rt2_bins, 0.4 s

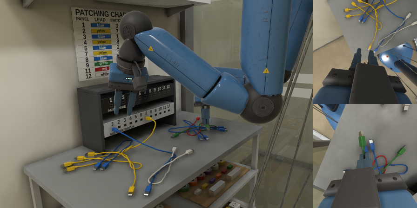R 458 -183 73, -18 19 -97, 73 68 0, 4. L 387 343 263, 39 -7 -92, -56 -81 -17, 24. Base. Camera -139 761 437, 67 -70 -24, -73 -69 -4

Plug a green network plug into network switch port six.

0 122 102 114 127 128 191 254 128 128 128 128 128 128 191 128 128 128
